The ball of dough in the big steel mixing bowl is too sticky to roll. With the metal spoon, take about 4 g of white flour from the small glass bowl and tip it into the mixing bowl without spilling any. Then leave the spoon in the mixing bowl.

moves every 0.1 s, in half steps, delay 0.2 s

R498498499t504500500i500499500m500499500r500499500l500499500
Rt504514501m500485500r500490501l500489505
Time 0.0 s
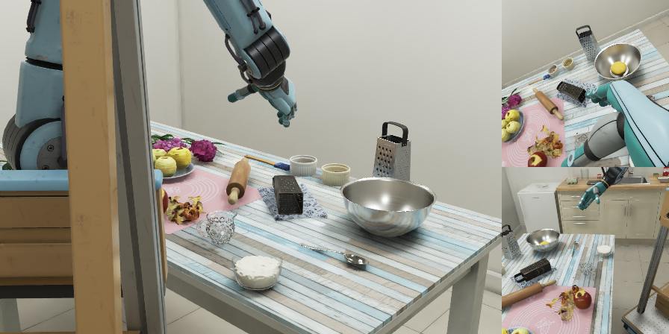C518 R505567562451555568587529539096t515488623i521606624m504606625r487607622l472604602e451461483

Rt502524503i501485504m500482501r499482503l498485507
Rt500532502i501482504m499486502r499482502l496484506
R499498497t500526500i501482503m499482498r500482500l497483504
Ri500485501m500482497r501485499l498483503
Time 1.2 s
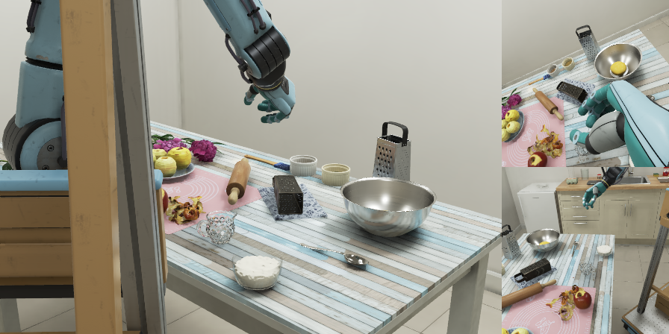C518 R505567562451555568587529539014t519528625i521567626m505547610r488572622l477549607e451461483

Rm501490488l504491493
Rm501492489l503494494
Rm500495491l501496495
Rm500498493l501497496
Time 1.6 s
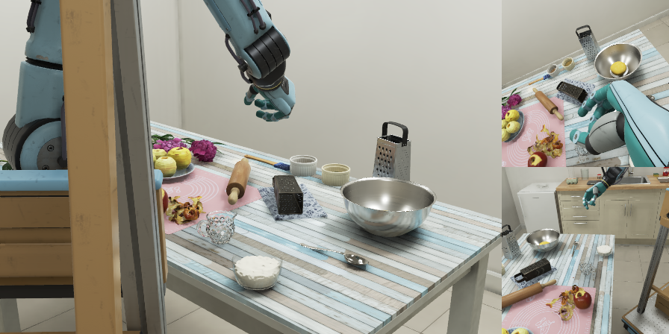C518 R505567562451555568587529539007t519528625i521565625m506533595r488572622l482535598e451461483

R497496497m500500494l501498496
Rm500501495l501498496
Rm500501495l500499496
Rm500501496l500499496
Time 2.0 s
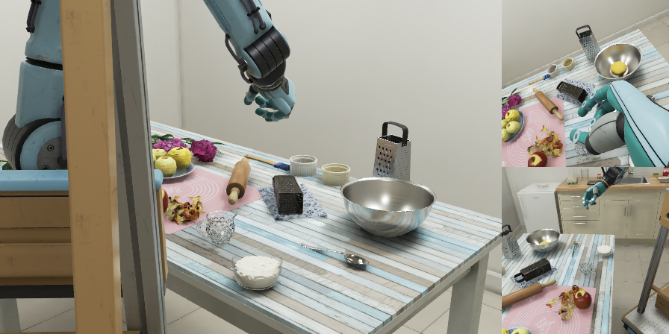C518 R505567562451555568587529539006t519528625i521565625m506532587r488572622l483532593e451461482

R498498499l500499496
Rl501499495
Rl501499495
R504500501500502500500l500499495
R517504506497508501500l500499495
R536508511497516503500l500500495
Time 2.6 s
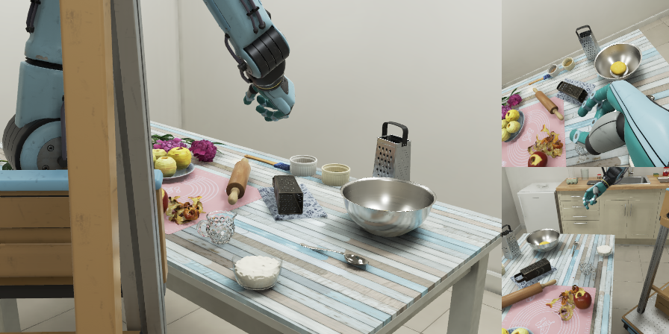C518 R505567561451555568587529539007t519528625i521565625m506533582r488572622l484530584e451461482

R557514519493526506500l500500496
R578520524493536508500l500500496
R598526529490546511500l500500496e545520527
R614534533489556513500l500501496e556526533
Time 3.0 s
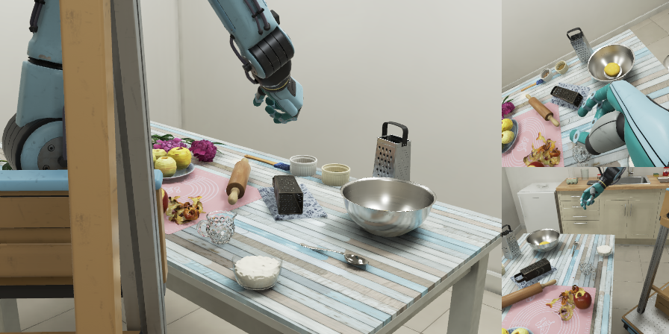C518 R512568564457556571590532530007t519527625i521565625m506533582r488572622l484529577e453462484

R624540533489566517500l499501496e563532536
R629546532491574520500l499501496e567538544
R631554527489582524500l499501496e572544548
R625560520490588526500l499501496e574550553
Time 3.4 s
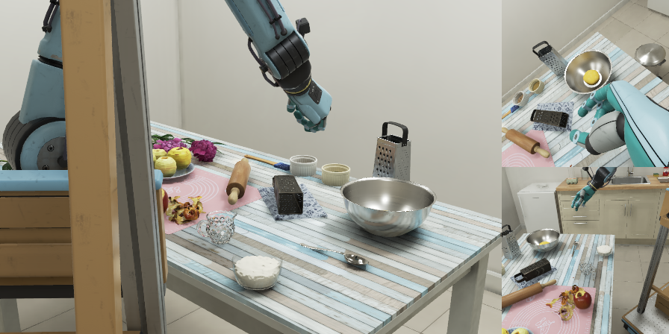C518 R534576570479557579591542494007t519527625i521565625m506533582r488572622l483530571e465468491

R616568515492594529500l499501496e576556555
R597576508490598533500l499502496e575564557
R578582503491600537500l500502496e572570558
R552588498490600539500l500502497e571574556
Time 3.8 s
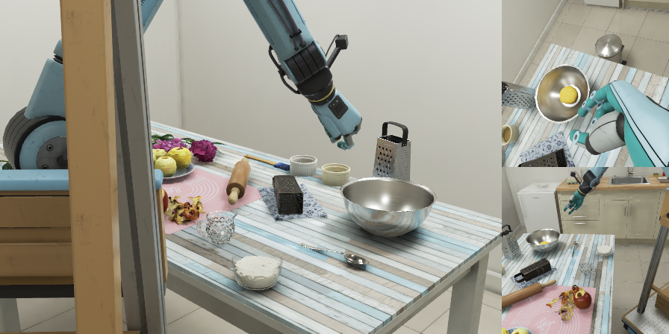C518 R553585573506560580573552456007t519527625i521565625m506533582r488572622l482532566e474474497

R528590493489598541500e568578553
R503590491487594542500e565580549
R483586489485588541500e560580545
R467578490483582541500e555578541
